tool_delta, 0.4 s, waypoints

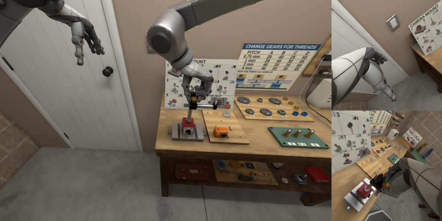R 104 256 382, 0 100 0, 99 0 16, 17, tips 16 34 134, 26 66 136, 6 67 136, -11 44 71. L -261 131 460, 0 100 0, -5 0 -100, 104, tips 9 10 133, 25 -112 135, 7 -113 135, -11 -113 131. Base. Camera 486, 0 64 77, 100 0 0

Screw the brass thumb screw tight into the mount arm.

R501500501500500553483t502522493i498490496m500491496r500500496 L499499501500500500500
